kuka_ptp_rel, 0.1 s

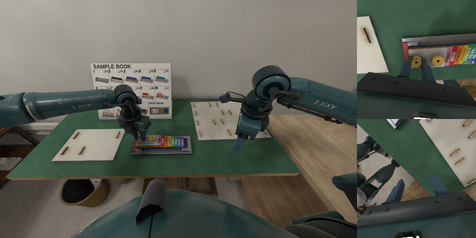R joints 76 68 -67 133 -87 101 11, 327 -253 1027, 0 0 -100, 80 -60 0, 66. L joints 92 30 -102 99 -90 79 -136, 456 102 946, 0 0 -100, -42 -91 0, 25. Torso joints 427. Base. Camera 111 -13 1360, 72 -11 -68, -16 -99 0

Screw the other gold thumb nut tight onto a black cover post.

L: PTP_REL {A1 -0.14, A2 0.10, A3 0.17, A4 0.06, A5 -0.14, A6 0.02, A7 -7.02}
L: GRIP(21.1)
